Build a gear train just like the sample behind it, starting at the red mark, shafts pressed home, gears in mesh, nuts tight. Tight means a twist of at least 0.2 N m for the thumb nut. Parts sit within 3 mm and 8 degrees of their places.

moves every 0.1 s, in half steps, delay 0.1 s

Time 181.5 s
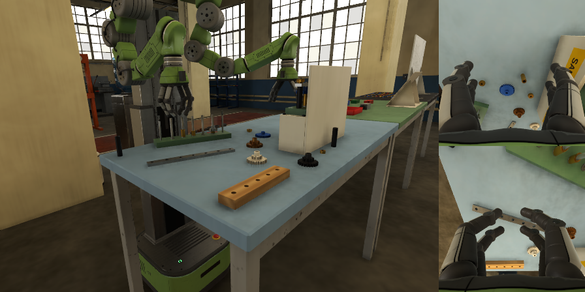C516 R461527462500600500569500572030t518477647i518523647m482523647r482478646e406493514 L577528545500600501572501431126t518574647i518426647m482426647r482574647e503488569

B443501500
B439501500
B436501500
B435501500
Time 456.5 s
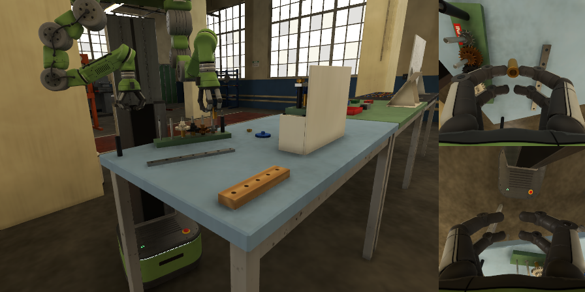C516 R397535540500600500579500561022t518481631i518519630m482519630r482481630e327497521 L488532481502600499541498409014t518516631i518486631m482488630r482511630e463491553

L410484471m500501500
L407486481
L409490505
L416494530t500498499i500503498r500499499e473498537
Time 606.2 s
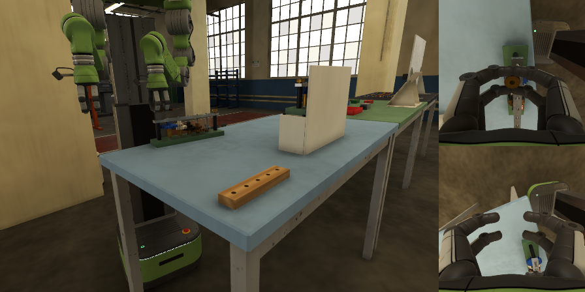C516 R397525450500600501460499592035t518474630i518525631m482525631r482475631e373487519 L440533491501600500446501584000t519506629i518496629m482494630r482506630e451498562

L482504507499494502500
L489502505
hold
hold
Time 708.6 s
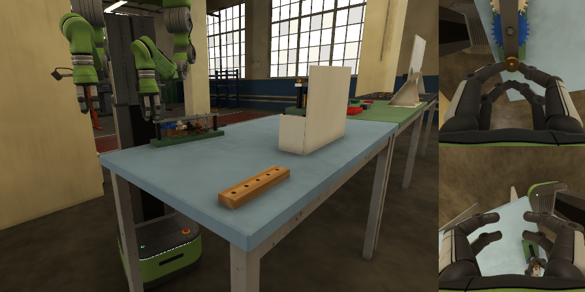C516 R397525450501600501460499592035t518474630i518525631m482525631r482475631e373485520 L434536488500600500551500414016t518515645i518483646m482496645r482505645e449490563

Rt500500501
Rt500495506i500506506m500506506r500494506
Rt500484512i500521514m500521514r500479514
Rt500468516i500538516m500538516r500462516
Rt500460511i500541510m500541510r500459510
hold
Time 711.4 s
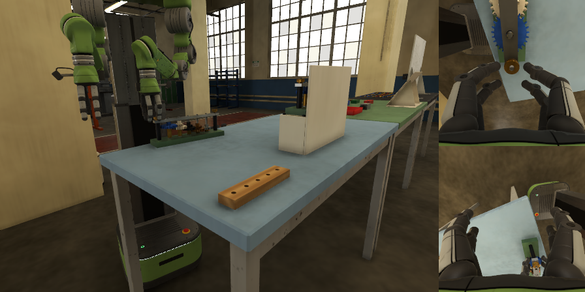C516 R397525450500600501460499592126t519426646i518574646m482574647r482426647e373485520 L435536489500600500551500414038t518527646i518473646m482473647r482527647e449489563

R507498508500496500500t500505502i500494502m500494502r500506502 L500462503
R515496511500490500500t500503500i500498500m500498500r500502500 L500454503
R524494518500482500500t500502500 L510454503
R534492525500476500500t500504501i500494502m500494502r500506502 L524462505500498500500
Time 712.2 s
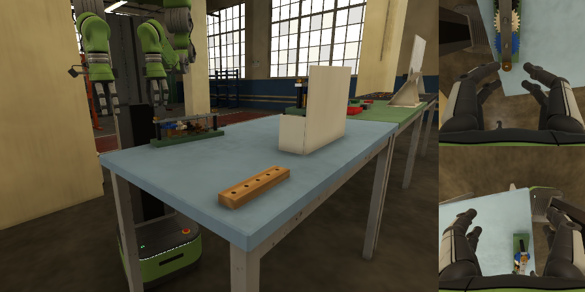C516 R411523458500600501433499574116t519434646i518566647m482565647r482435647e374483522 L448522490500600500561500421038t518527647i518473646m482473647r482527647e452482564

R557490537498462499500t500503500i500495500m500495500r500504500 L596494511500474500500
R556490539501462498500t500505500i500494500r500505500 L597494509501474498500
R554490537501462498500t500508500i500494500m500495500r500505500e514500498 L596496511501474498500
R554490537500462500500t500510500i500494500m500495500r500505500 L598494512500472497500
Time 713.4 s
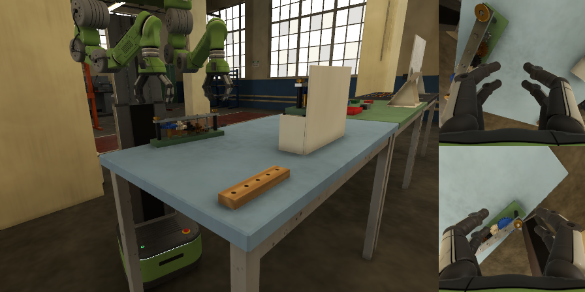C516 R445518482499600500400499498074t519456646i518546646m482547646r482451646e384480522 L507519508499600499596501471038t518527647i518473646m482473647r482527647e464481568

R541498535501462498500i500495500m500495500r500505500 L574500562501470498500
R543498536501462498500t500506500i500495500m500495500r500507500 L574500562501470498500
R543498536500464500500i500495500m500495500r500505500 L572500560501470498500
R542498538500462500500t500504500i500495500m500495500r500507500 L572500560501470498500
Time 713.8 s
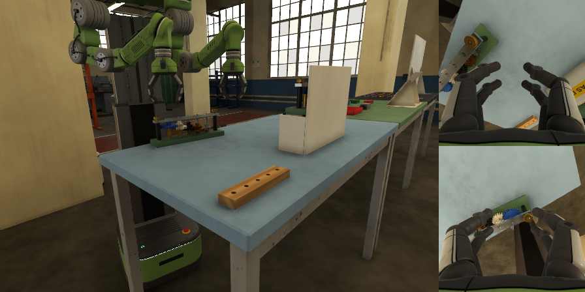C516 R454518489499600500404499473064t519461646i518541646m482543646r482457646e389478522 L521520520499600499600501491038t518527647i518473646m482473647r482527647e468481570

R540498537501462498500t500505500i500495500m500495500 L569498565501472498500
R538500536501462498500t500505500i500495500m500493500r500507500 L561498572501472498500
R540498537500462497500t500505500i500495500m500495500 L552498581501470498500
R540498537500462497500t500505500i500495500m500493500r500507500 L543498586501470498500
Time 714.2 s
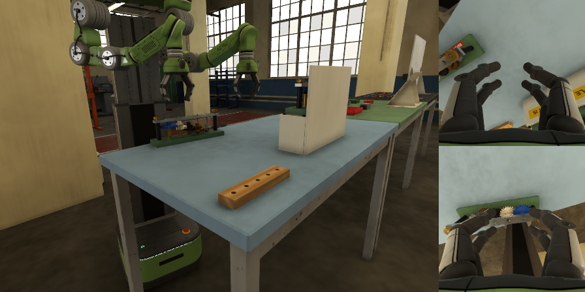C516 R464518497499600500417499444051t519468647i518535646m482536646r482465646e395477523 L537520537499600499599501516038t518527647i518473646m482473647r482527647e473481572

R540500534501462498500t500505500i500495500 L538496590501470498500
R540500534501464498500t500505500i500493500m500493500r500505500 L535498588501470498500
R538500536501464498500t500505500i500495500r500505500 L535500588501472498500
R536502539500462500500t500505500i500494500m500493500r500507500 L537500589501472498500
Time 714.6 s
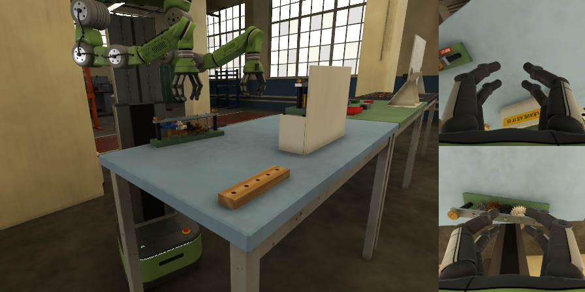C516 R473519505499600500436499423039t519474647i518528646m482529647r482471646e401475524 L545520556500600499593501537038t518527647i518473646m482473647r482527647e475481577

R533502536498462499500t500505500i500495500r500505500 L534498589503472500500
R528504536500462497500t500505500m500495500r500505500 L534498589503470500500
R526506536501462498500t500504500i500496500m500495500r500505500 L534498589501470498500
R526506536501462498500i500496500m500495500r500505500 L534498589500472500500
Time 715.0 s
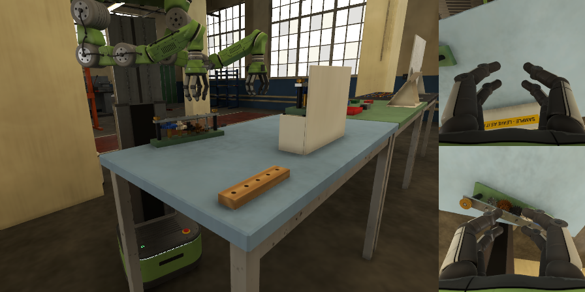C516 R479520512499600499457499410029t519479646i518524646m482524646r482476646e406474526 L553520573500600499584501554038t518527647i518473646m482473647r482527647e480481581

R526506536501462498500i500496500m500496500 L531496580500476500500
R526508539501462498500t500504499i500496499m500495499r500504499 L526498569501478498500e526488519
R524508538501462498500t500508498i500490497m500490497r500510497 L518498553501482498500
R524506538501462498500t500501500i500499500m500499500r500501500 L512498538501488498500
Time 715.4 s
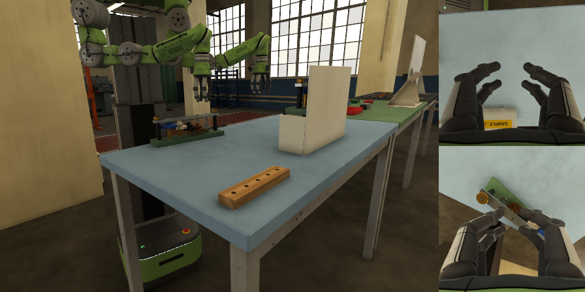C516 R487522521499600500489500401018t519484646i518518645m482517646r482483646e411473528 L560520590499600498572502569038t518527647i518473646m482473647r482527647e486479585

R523508537501464498500t500497501i500501501m500502501r500498501 L505498521
R522506534498464499500 L500496507501498498500
R519506529498466499500
R513506522501468498500 L496498499
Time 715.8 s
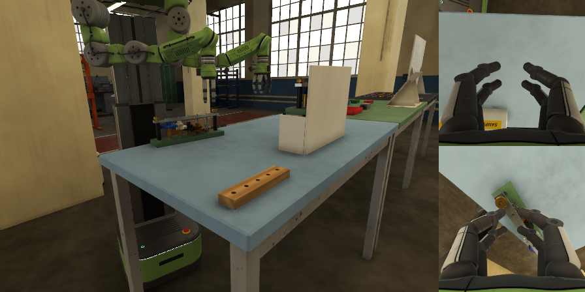C516 R492524528499600499515499401022t519481647i518519646m482518646r482481646e416471531 L561520593500600499570501571038t518527647i518473646m482473647r482527647e487479586

R510508520501474498500
R510508517501482498500
R508514513501486498500
R505518511501486498500
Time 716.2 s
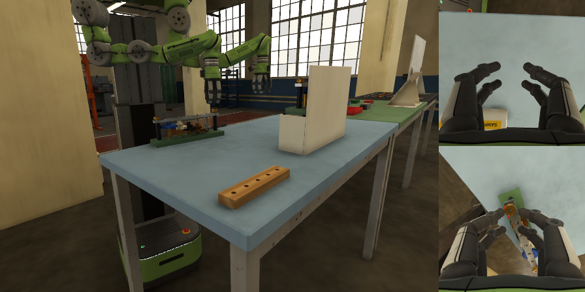C516 R495526531500600500531500405022t519481647i518519646m482519647r482481647e418471532 L561520593500600499570501571038t518527647i518473646m482473647r482527647e487479586

R501520508500488500500
R498518503500490500500
R497510500
hold
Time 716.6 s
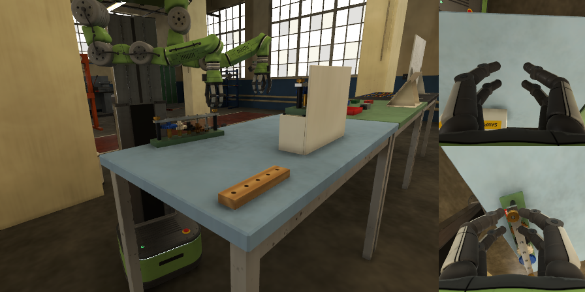C516 R495530532499600500538500407022t519481647i518519646m482519647r482481647e418473532 L561520593500600499570501571038t518527647i518473646m482473647r482527647e487479586

R497498500
R497498500498498499500
hold
R496500502500500500500
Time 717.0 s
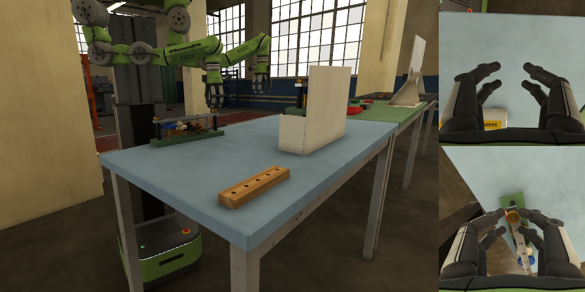C516 R495530532500600499538500408022t519481647i518519646m482519647r482481647e418473532 L561520593500600499570501571038t518527647i518473646m482473647r482527647e487479586

hold
hold
L496498499
L493498500
R497498500
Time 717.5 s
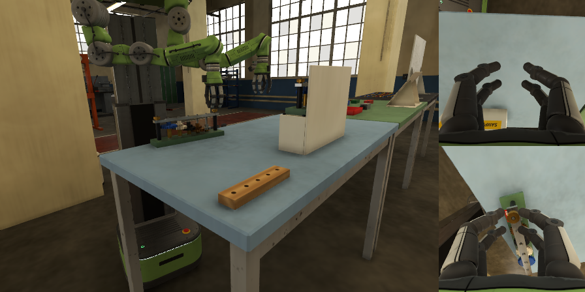C516 R495530532499600500538500408022t519481647i518519646m482519647r482481647e418473532 L561520593500600499570501571038t518527647i518473646m482473647r482527647e486479586

hold
hold
R498504499e503512500
R500510497
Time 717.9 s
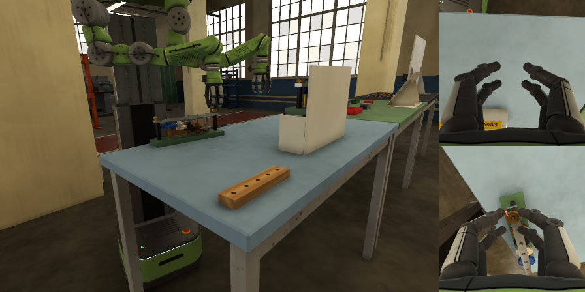C516 R495531532499600500538500408022t519481647i518519646m482519647r482481647e418474532 L560520593500600499570501571038t518527647i518473646m482473647r482527647e486479586

R500512497
R501512498 L497496500
R497514500
R497512500
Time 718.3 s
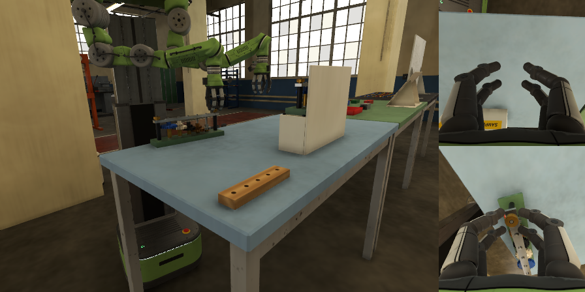C516 R496534532499600500538500408022t519481647i518519646m482519647r482481647e419476532 L560520593500600499570501571038t518527647i518473646m482473647r482527647e486479586

hold
R497502500
hold
hold
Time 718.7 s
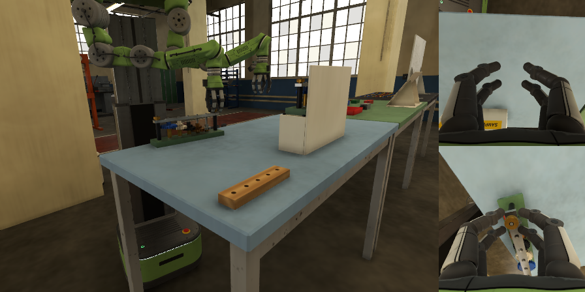C516 R496535532499600500538500408022t519481647i518519646m482519647r482481647e419476532 L560520593500600499570501571038t518527647i518473646m482473647r482527647e486479586

Rt500503500i500498500m500497500r500503500
Rt500505500i500496500m500495500r500505500
Rt500505500
Rt500505500i500496500m500495500r500505500
Rt500505500i500496500m500495500r500505500
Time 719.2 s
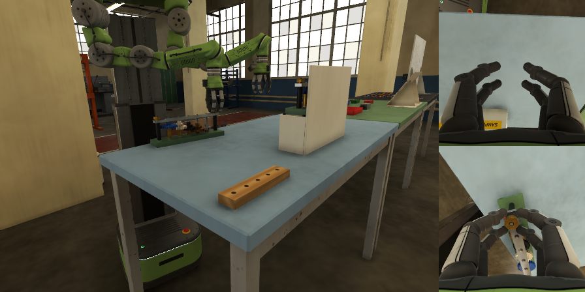C516 R496535532499600500538500408012t519487647i518515646m482513647r482486647e419476532 L560520593500600499570501571038t518527647i518473646m482473647r482527647e486479586

Rt500505500i500496500m500495500r500505500
Rt500505500i500495500m500495500r500505500
Rt500505500i500495500m500495500r500505500
Rt500505500i500495500m500495500r500505500
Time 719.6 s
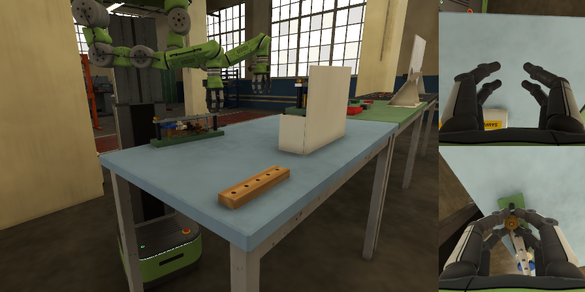C516 R496535532499600500538500408002t519492647i518510646m482509647r482491647e419476532 L560520593500600499570501571038t518527647i518473646m482473647r482527647e486479586

Ri500495500m500495500r500505500
Ri500495500
Rt500505498i500494498m500493497r500507497
Rt500508497i500490496m500489495r500511495
Rt500507497i500492496m500490495r500510495
R497498500500502500500t500507496i500490495m500489495r500511495
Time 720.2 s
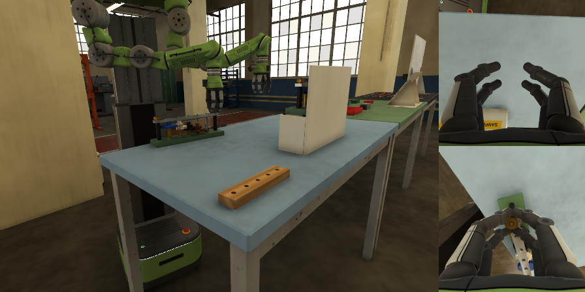C516 R495535532499600500538500408000t519495647i518507647m482506647r482494647e419476532 L560520593500600499570501571038t518527647i518473646m482473647r482527647e486479586

R497498500500512500500t500508496r500512495
R497498500500524500500t500510495i500486493m500485493r500515493
R499498502498536499500i500486493m500484492
R499498502498548499500t500511495
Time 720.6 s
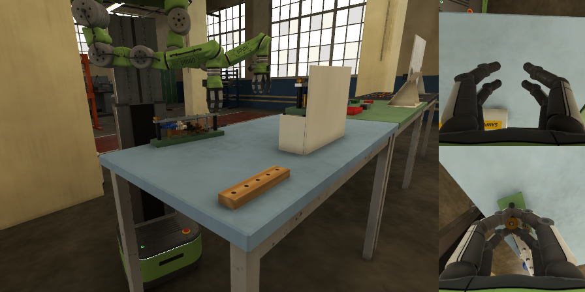C516 R496535532499600499523500403000t519495647i518507646m482506647r482495647e419477532 L560520593500600499570501571038t518527647i518473646m482473647r482527647e486479586

R497498500501560498500i500485493r500516492
R499498502501570498500t499513494i500483492m500482491r500518491
R498498503500574500500t499514493i500481490m500480489r500520489
R498498503500574500500i500480490m500479489r500520489
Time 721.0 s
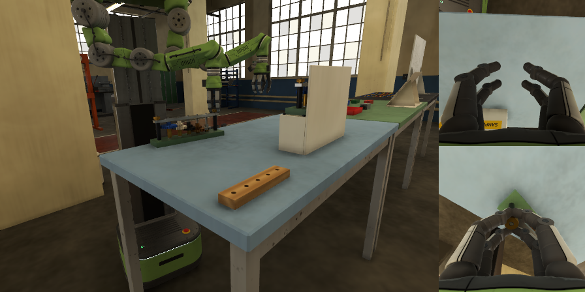C516 R496535532500600500474500404000t519496646i518507647m482506647r482495647e419479532 L560520593500600499570501571038t518527647i518473646m482473647r482527647e486479586

R499498502500574500500t500514493
R499498502500574500500
R499498502500576500500
R499496502498576499500
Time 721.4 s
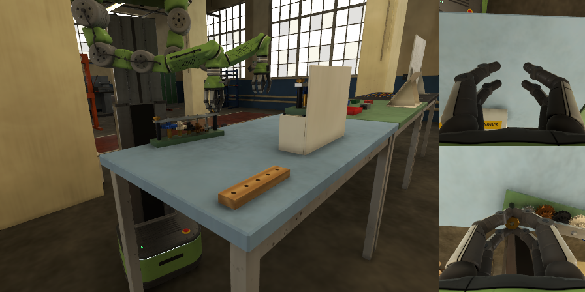C516 R496535532499600500422500438000t519496646i518507647m482506647r482495646e419482532 L560520593500600499570501571038t518527647i518473646m482473647r482527647e486479586

R499496502498574499500
R499498502500574500500t499512494i500483491m500481490r500517491
R499498502500574500500
R497498500500574500500
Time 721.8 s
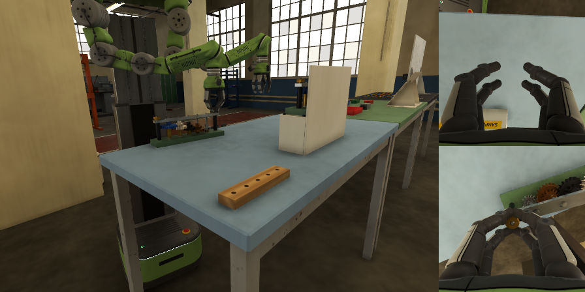C516 R496535532500600500402500481000t519496646i518507647m482506647r482495646e419484532 L560520593500600499570501571038t518527647i518473646m482473647r482527647e486479586

R497498500500574500500i500482491
R499498502500574500500
R499498502500576500500
R497498500500574500500t500512494
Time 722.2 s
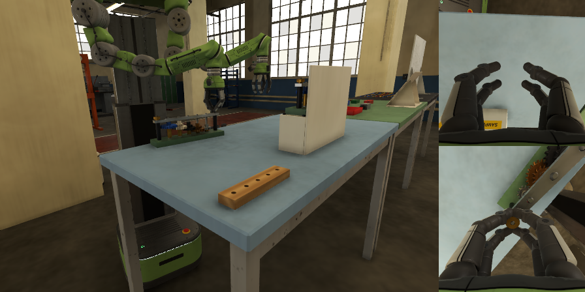C516 R496535532499600500409499542000t519496647i518507647m482506647r482495647e420486532 L560520593500600499570501571038t518527647i518473646m482473647r482527647e486479586

R497498500500574500500
R496498502498574499500
R496498502500574500500
R496500502500574500500
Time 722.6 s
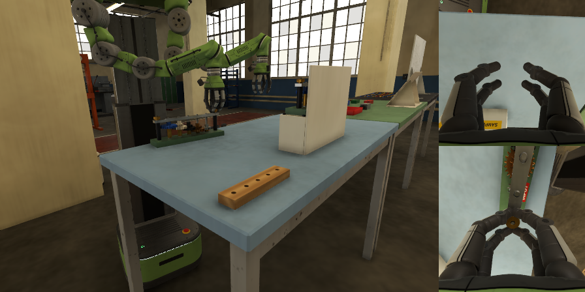C516 R496535531500600500439500580000t519496647i518507647m482506647r482495647e420488532 L560520593500600499570501571038t518527647i518473646m482473647r482527647e486479586

R498498503500576500500
R498498503500576500500
R499498502500574500500
R497498500500574500500t500514492i500480489m500479488r500520489
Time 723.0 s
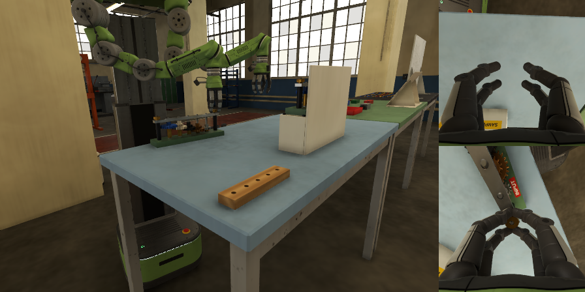C516 R496535531500600500498500600000t519497646i518504645m482506647r482495647e420490532 L560520593500600499570501571038t518527647i518473646m482473647r482527647e486479586

R498498499500574500500t499509495i500486493m500483491r500516492
R500498500500574500500t499511494m500482491r500517491
R499498502500574500500t499512494i500484492m500482491r500517491
R497498500500574500500t499513493i500483491m500481490r500518490
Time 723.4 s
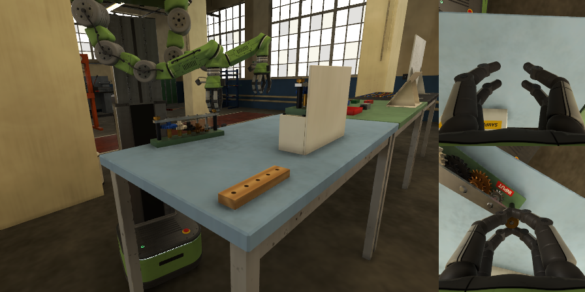C516 R496535531500600500551500586000t519496646i518504645m482503646r482497646e421492532 L560520593500600499570501571038t518527647i518473646m482473647r482527647e486479586

R497498500500574500500i500484492m500483491r500517491
R499498502498574499500t499512494i500486493r500516492
R499498502498574499500i500485492
R497498500500574500500
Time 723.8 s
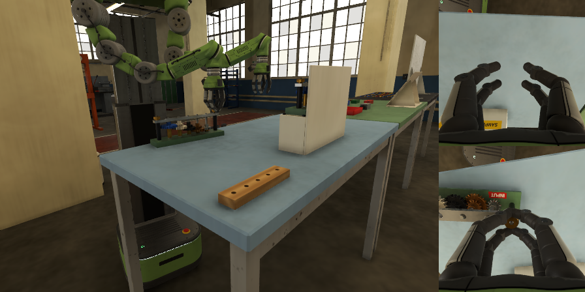C516 R496535531500600500585500552000t519496646i518504645m482503646r482496646e421493532 L560520593500600499570501571038t518527647i518473646m482473647r482527647e486479586

R497498500500574500500t500510495i500489494m500487493r500513493
R497498500500574500500i500488494m500486493r500514492
R497498500500576500500t499511494i500486493m500485492r500516491
R497498500500574500500t499513494i500485492m500483491r500517491
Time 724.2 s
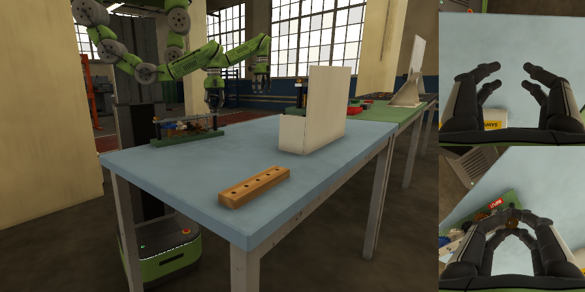C516 R496535531500600500600500499000t519496646i518504645m482503646r482496646e422494532 L560520593500600499570501571038t518527647i518473646m482473647r482527647e486479586

R497498500498574499500i500484492
R497498500498572499500
R499498502500564500500t499510495i500487494m500486493r500514493
R499498502501554498500t499509495i500489495m500487494r500513494
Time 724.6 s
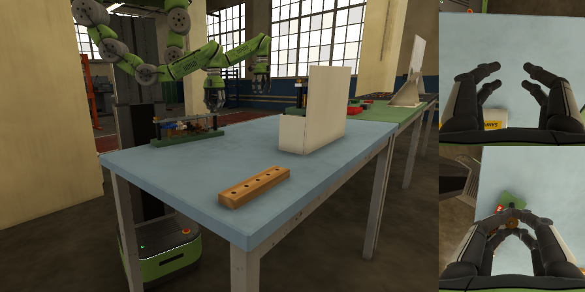C516 R496535531499600500586500449000t519497647i518504645m482503646r482497646e422495532 L560520593500600499570501571038t518527647i518473646m482473647r482527647e486479586

R497498500501542498500t499513493i500485492m500483491r500517491
R499498502500530500500t500514493i500483491m500482490r500519490
R499500502500518500500t500509496i500489495m500488494r500512494
Rt500508496i500491496m500489495r500511495
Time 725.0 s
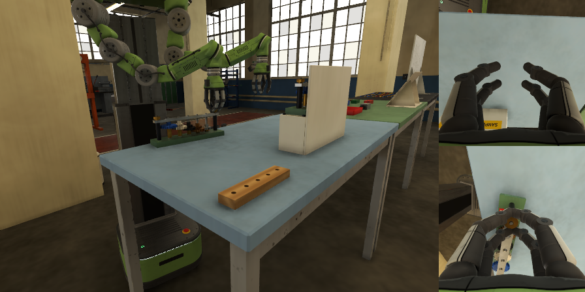C516 R496535531500600500571500430000t519497647i518504645m482503646r482497646e422495532 L560520593500600499570501571038t518527647i518473646m482473647r482527647e486479586

Rt499514493i500483491m500481490r500518490
hold
Rt499508496i500491496m500489495r500510495
Rt499502498i500496498m500495497r500504497
Rt499493499i500506500m500506499r500494499
Rt499487500i500513501m500514500r500486501
Rt500487500i500513501m500516501r500484501
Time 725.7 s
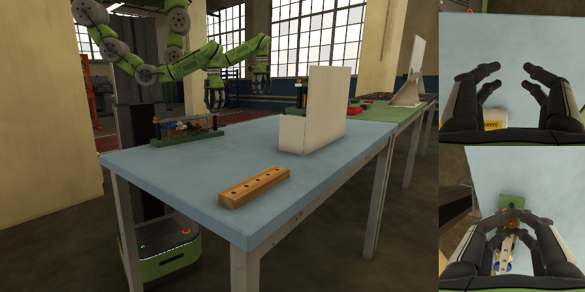C516 R496535531500600500571500429001t518491646i518508645m482507645r482493645e422495532 L560520593500600499570501571038t518527647i518473646m482473647r482527647e486479586

Rt500490501m500513501r500485502
R496498502t500496500m500506500
Rt500499500r500498500
R496498499500498500500r500502500
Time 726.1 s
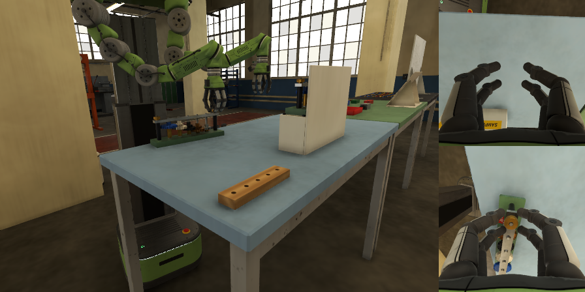C516 R496535532500600500571500430020t518481647i518517646m482519646r482479647e422495532 L560520593500600499570501571038t518527647i518473646m482473647r482527647e486479586

R496498499500488500500m500499500
R497500500500476500500
R497500500500462500500
R497498500498452499500
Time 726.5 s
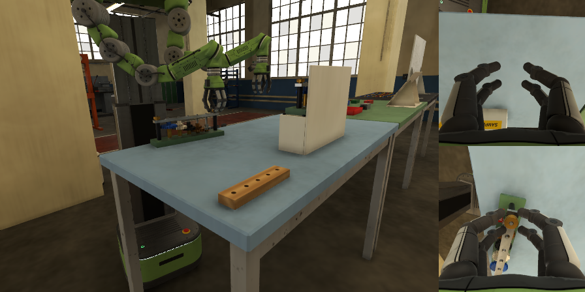C516 R496535532500600500579500439020t518481646i518518646m482518646r482482647e422495532 L560520593500600499570501571038t518527647i518473646m482473647r482527647e486479586

R496498502498436499500
R496498502500424500500
R497500500502418501500
R497498500500416500500
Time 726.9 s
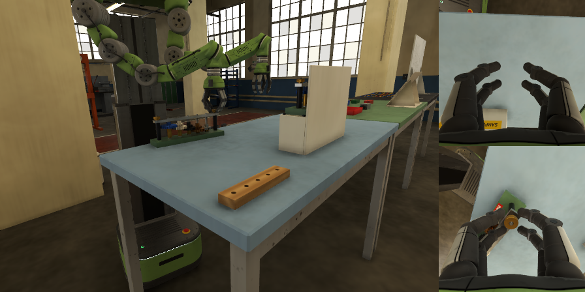C516 R496535532500600500600500492020t518481646i518518646m482518646r482482647e422494532 L560520593500600499570501571038t518527647i518473646m482473647r482527647e486479586

R497498500500416500500
R497498500500418500500
R497498500500418500500
R496498502500416500500
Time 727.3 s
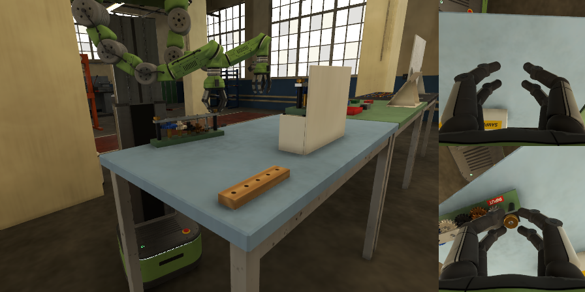C516 R496535531500600500589500545020t518481646i518518646m482518646r482482647e422493532 L560520593500600499570501571038t518527647i518473646m482473647r482527647e486479586

R496500502500418500500
R497498500500418500500
R497498500500416500500
R497500500500416500500
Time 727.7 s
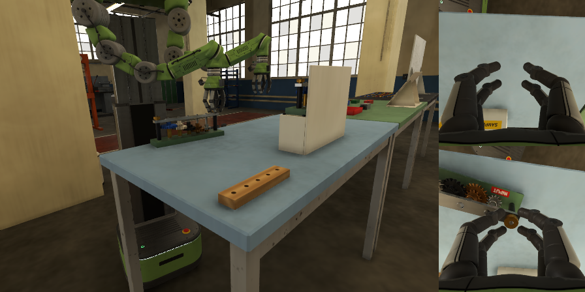C516 R496535531500600500539500592020t518481646i518518646m482518646r482482647e421492532 L560520593500600499570501571038t518527647i518473646m482473647r482527647e486479586

R497500500500418500500
R497498500500418500500
R497498500500418500500
R497498500500418500500
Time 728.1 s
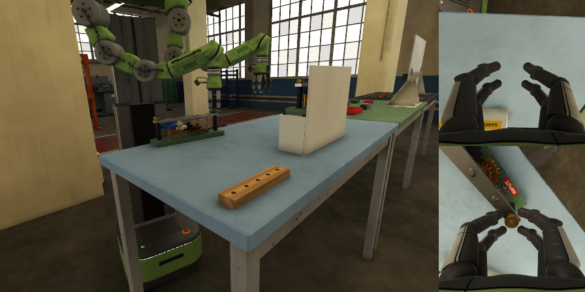C516 R496535531499600500478500598020t518481646i518518646m482518646r482482647e421490532 L560520593500600499570501571038t518527647i518473646m482473647r482527647e486479586

R497498500500416500500
R497498500501416498500
R496498502501418498500
R497498500500418500500
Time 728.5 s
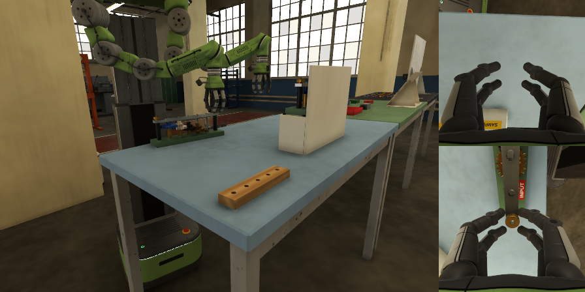C516 R496535532500600500431500572020t518481646i518518646m482518646r482482647e420489532 L560520593500600499570501571038t518527647i518473646m482473647r482527647e486479586

R497498500500418500500
R497498500500416500500
R496498499500416500500
R496498502500418500500
